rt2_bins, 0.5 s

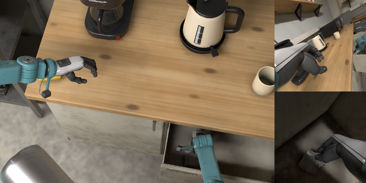R 468 -382 655, -30 -1 -95, 95 1 -30, 0, tips 14 37 125, 24 49 125, 6 50 125. L 539 36 1063, 4 -43 -90, -67 66 -35, 26, tips 15 -26 124, 24 -67 126, 7 -67 125. Camera -5 -269 2344, 37 9 -92, 19 -98 -2

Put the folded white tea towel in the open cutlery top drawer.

0 135 128 119 129 124 128 255 128 128 128 128 128 128 128 128 128 128 128 128 128 128 128 186 128 128 128 128 128 128 128 128 128
